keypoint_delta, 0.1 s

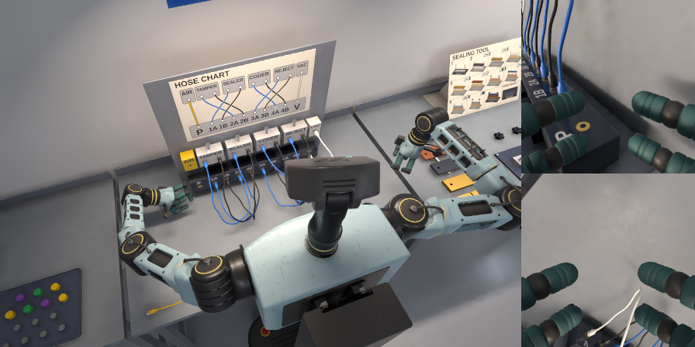R 448 893 702, -14 99 5, -36 0 -93, 40, tips 19 -28 112, 19 28 113, -19 28 112, -19 -28 112. L -305 1043 667, 77 57 29, -54 82 -18, 30, tips 19 23 109, 19 -23 109, -19 -23 109, -19 23 109. Base. Camera 1115, -3 80 60, 100 4 0

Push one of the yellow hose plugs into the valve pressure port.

R500500500498500496502500504t500500500i500500499m500501500r500500500 L500499494495506501501500504t500503501i500497501m500497501r500503501 B500500500
